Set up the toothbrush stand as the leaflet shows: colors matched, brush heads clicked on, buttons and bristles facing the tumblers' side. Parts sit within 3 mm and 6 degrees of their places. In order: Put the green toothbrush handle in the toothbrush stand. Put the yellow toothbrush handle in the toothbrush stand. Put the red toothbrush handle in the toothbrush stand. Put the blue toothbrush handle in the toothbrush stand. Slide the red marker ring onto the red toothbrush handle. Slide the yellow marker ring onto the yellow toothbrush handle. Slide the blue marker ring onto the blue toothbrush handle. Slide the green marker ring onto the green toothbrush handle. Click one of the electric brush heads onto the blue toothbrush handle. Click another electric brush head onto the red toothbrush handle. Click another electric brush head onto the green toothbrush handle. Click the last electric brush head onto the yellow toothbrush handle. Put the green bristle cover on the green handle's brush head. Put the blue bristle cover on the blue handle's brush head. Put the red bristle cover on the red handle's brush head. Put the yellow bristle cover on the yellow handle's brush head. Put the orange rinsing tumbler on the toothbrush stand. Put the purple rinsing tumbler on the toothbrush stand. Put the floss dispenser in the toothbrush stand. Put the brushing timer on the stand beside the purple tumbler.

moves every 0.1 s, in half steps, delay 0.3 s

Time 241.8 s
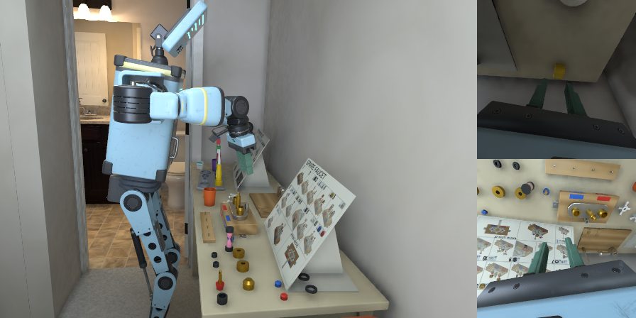C513 R514572509523597512455500590033e437517459 L540621765539592498505499600034e455540734

L500524500
L500514500
hold
hold
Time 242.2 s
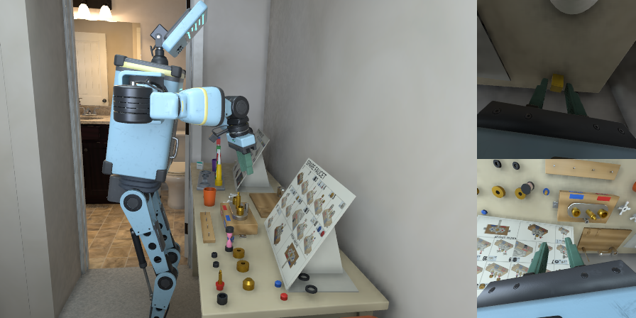C513 R514572509523597512455500590033e437517459 L540628765539592498505500600034e459545729

L500500500500500500466
hold
hold
hold
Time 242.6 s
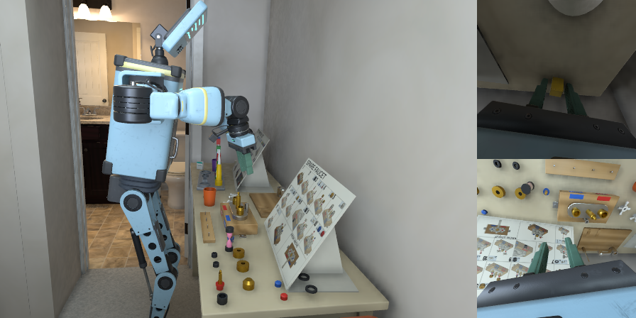C513 R514572509523597512455500590033e437517459 L540629765539592498505500600034e459546729

hold
hold
L500476500
L496452500
L482438496500502500500e454444549
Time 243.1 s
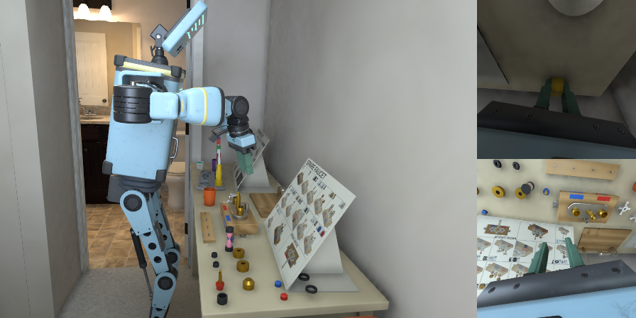C513 R514572509523597512455500590033e437517459 L540629765539592498505500600020e459546729

L467438488500504500500
L454436482498506500500
L437442474498508502500
L427440467498508502500
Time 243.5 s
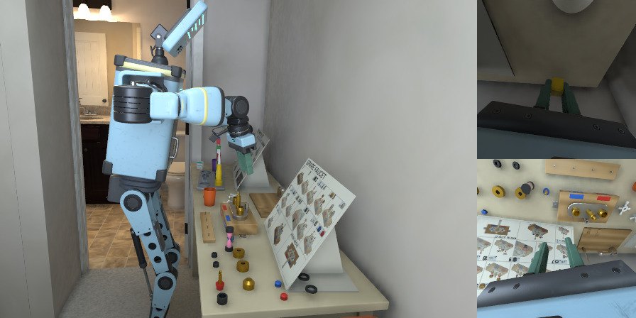C513 R514572509523597512455500590033e437517459 L539621765539592499506499600020e453539736

L426436461500512500500
L429432455500516500500
L433430452498520502500
L438426448498524502500
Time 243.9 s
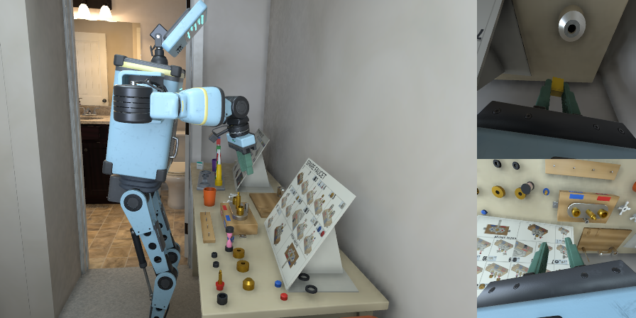C513 R514572509523597512455500590033e437517459 L526608760539592497510499599020e435527746

L442426443500526500500
L447428437500526500500
L452432430500526502500
L461438421498530502500
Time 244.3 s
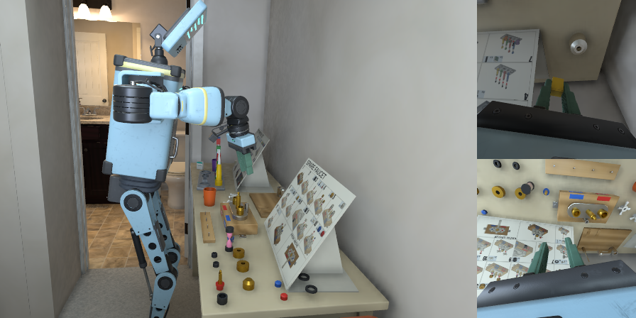C513 R514572509523597512455500590033e437517459 L511593750538592491524500597020e417520750

L468448412498534502500
L475456404500536500500
L484464399500538500500
L488470394500538500500
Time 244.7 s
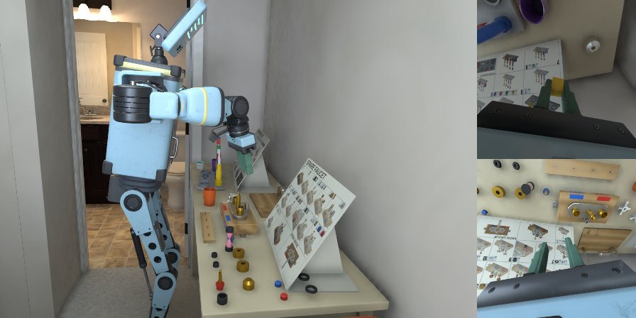C513 R514572509523597512455500590033e437517459 L501578735536592484542499591020e405517750

L491476392498538502500
L492482392498536502500
L493486392500536500500
L491490392500538500500e563500497
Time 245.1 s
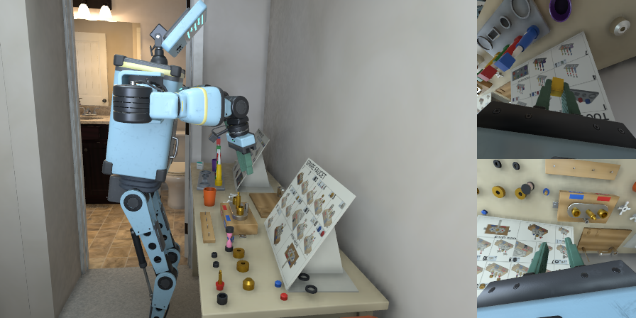C513 R514572509523597512455500590033e437517459 L496569710529592475567499574020e408516750

L493494392500538500500
L494498395500536500500
L490502398498536502500
L487500404498536500500
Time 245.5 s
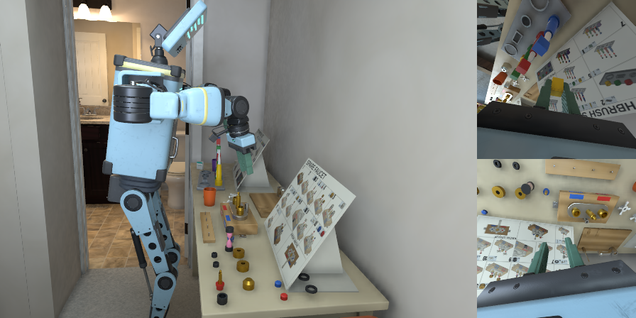C513 R514572509523597512455500590033e437517459 L494567687521592467585499552020e422517750

L479502403498532500500
L473504400500526500500e580500471
L467506402500526500500e581498465
L466510411500524500500
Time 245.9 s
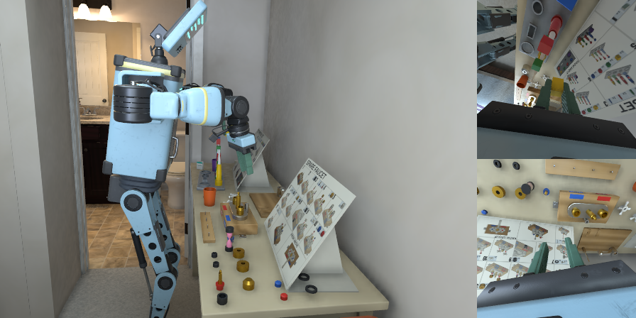C513 R514572509523597512455500590033e438517459 L492567668512592463595500531020e435518747

L471524434498518500500
L482534462498510500500
L492540485
L496536498500502500500
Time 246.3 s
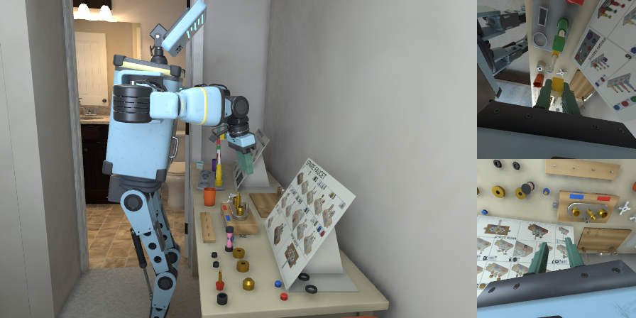C513 R514572509523597512455500590033e438516459 L485568648505592462599500512020e452519739

L498520500
hold
hold
hold
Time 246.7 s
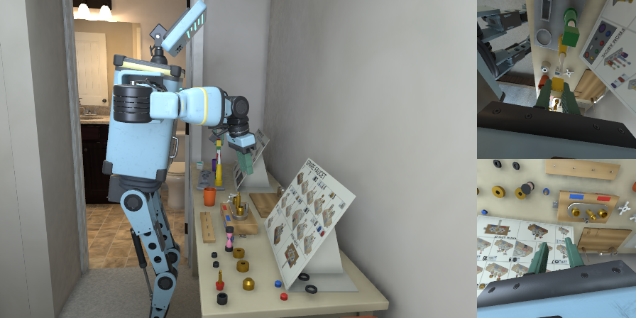C513 R514572509523597512455500590033e437517459 L483576642503592461600500507020e456523737

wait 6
L502506502
L502510504498498500500
L501510506
L502510504
L502512502
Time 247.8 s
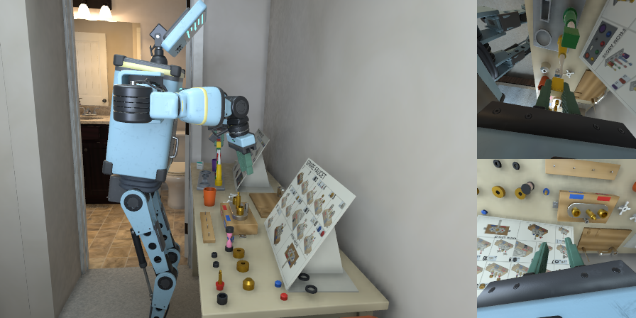C513 R514572509523597512455500590033e437516459 L483577643503592461600500507020e455524737

L500512500
L500510500
L500510500
L500512500
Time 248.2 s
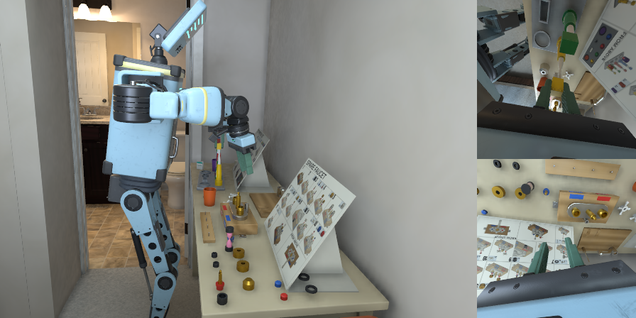C513 R514572509523597512455500590033e437516459 L483580643503592460600500508020e455525737

L500512500
L500512500
L500512500
L500512500
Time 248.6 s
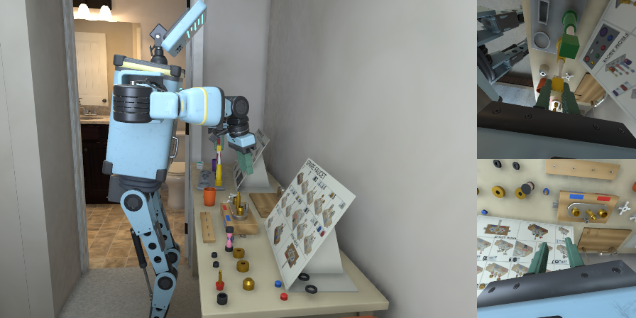C513 R514572509523597512455500590033e437516459 L483582643503592460600500508020e454526737

L500512500
L500512500
hold
L500500500
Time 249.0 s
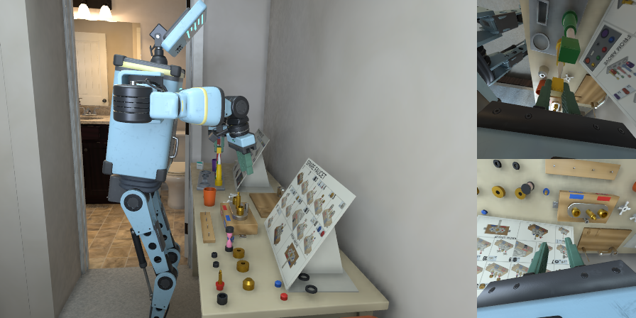C513 R514572509523597512455500590033e437516459 L483585643503592460600500508020e454528737

hold
hold
hold
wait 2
L500500500500500500515
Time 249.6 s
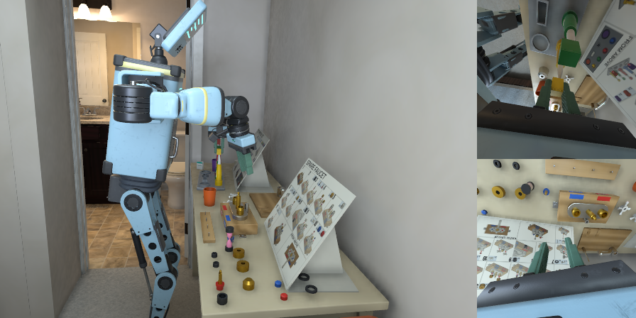C513 R514572509523597512455500590033e437517459 L483586643503592460600500508020e454528737

L500502500500500500513
hold
L500500500
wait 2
L500498500
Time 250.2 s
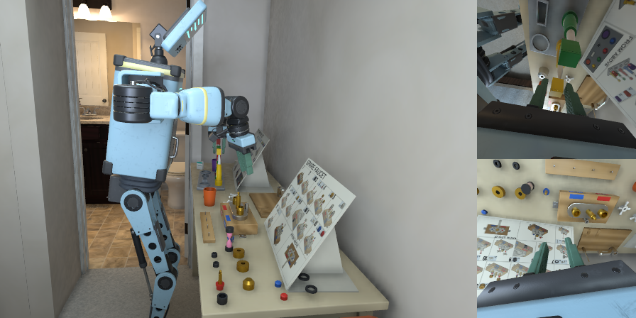C513 R514572509523597512455500590033e437517459 L483586643503592460600500508033e454528737

L500486500
L500470500
L500452500
L500444500
L500450500
L500466500
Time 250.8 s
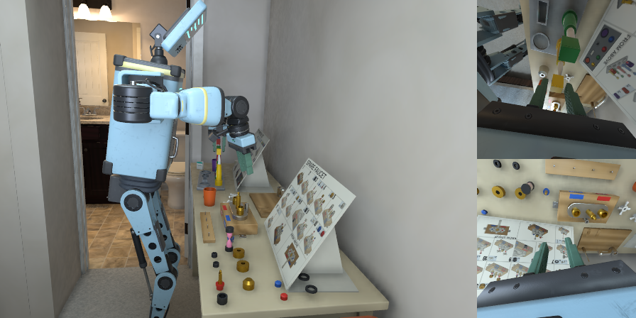C513 R514572509523597512455500590033e437516459 L483581643503592460600500508033e454525737

L500482500
hold
hold
hold
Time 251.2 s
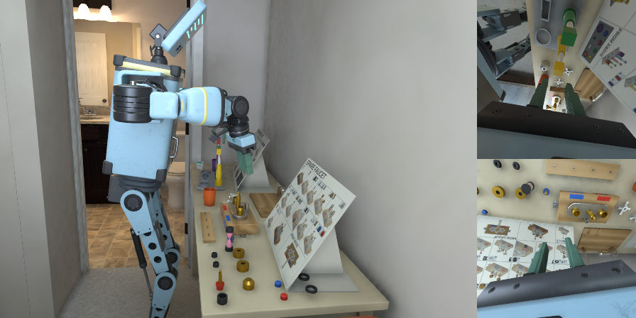C513 R514572509523597512455500590033e437516459 L483572643503592460600500508033e455522738

B500499499
B499496497
B499493494
B498488491
B497484488
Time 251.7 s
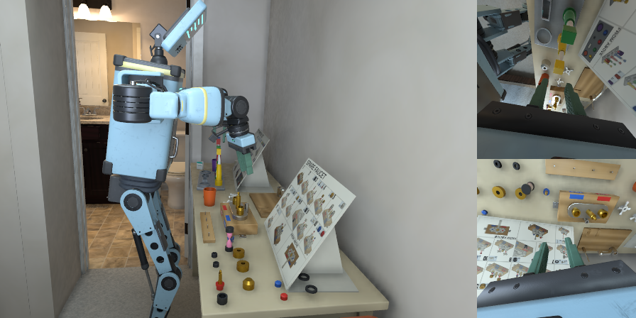C513 R514572508523597512456500590033e437516458 L483572643503592460600500507033e455522737

B496480486
B496477483
B496474480
B495471477
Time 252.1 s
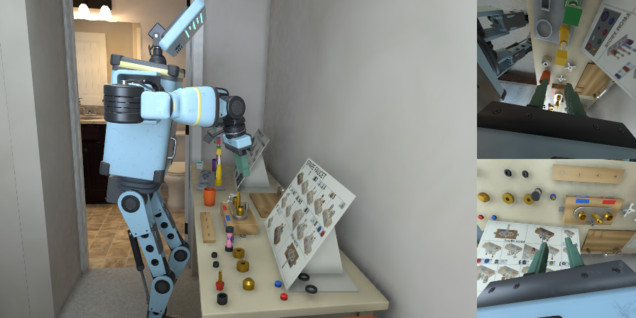C513 R510572498524597511459500591033e432516451 L484572634502592460600500504033e459522729

B494469476
B493467474
B493465473
B493463472
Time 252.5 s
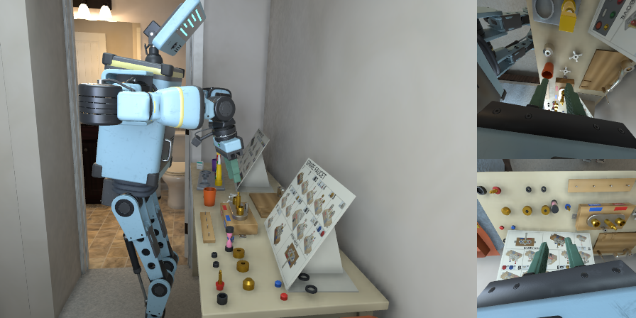C513 R503572483524597509464500593033e424516442 L485572619500592460600500498033e464522718

B493462471
B493461470
B493461470
B493462470
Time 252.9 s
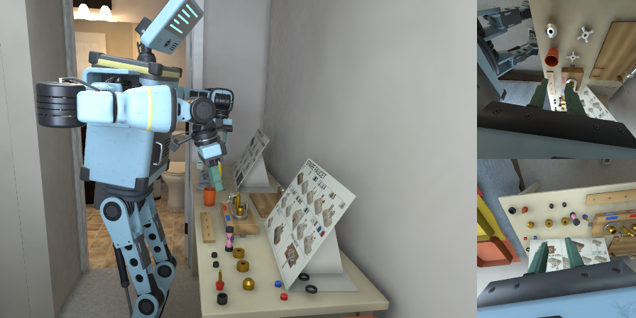C513 R490572457525597507473500596033e405516423 L484572595496592460599500489033e474522693

B492463471
B493463472
B493465473
B494467475
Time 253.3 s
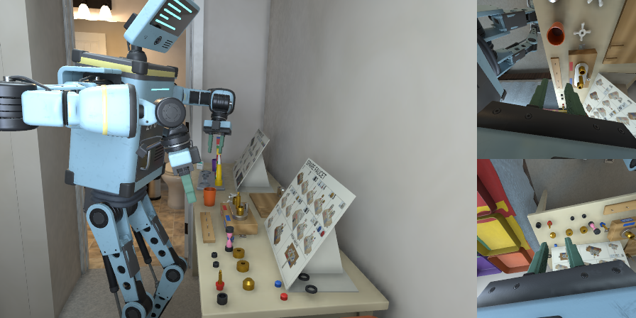C513 R477572437526597505481500598033e392516411 L482572575493592461598500481033e479522676

B494469477
B495472478
B496475480
B496478483
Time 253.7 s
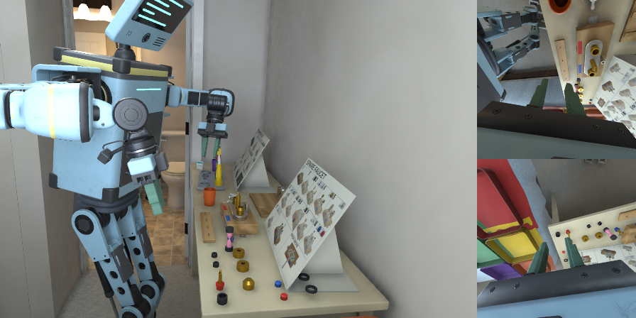C513 R460572416526597503489500599033e371516396 L477572553489592462596500473033e483522651

B497482486
B497486489
B498489492
B499493495
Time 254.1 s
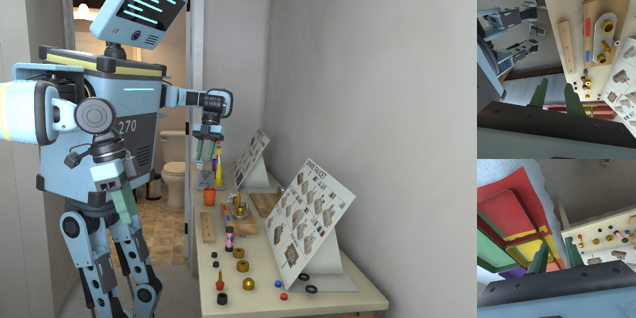C513 R450572405526597502494500600033e361516390 L474572541488592462595500468033e485522640

hold
hold
hold
hold
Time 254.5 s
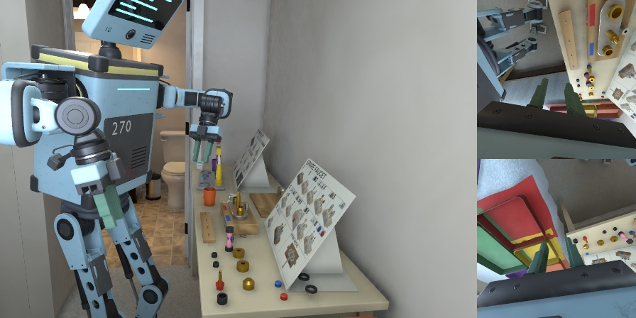C513 R446572400526596501496500600033e355516386 L472572535487592463594500466033e486522633

hold
hold
hold
hold
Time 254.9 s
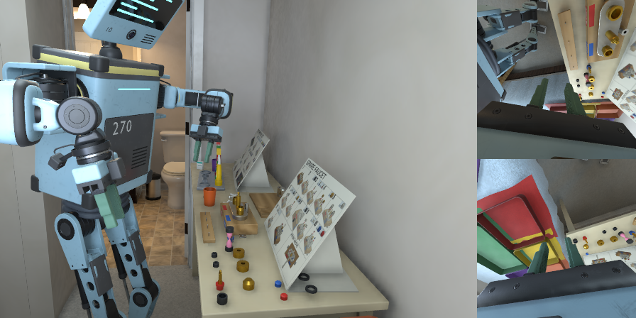C513 R446572400526597501496500600033e356516386 L473572536487592462594500466033e486522633

L508510518498496501540
L518524536498490501540
L527538559496484501540
L532546574496480501528
L535550583496476501500
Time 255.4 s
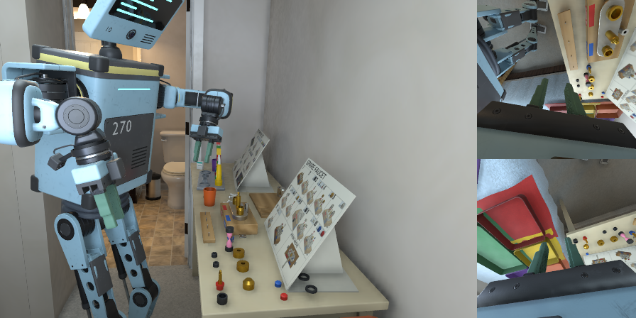C513 R446572400526597501496500600033e356516386 L474573538487591462595500468041e482523638

L537550583494476500500
L534552582494476500500
L528554583494474500500
L513556580496474499500
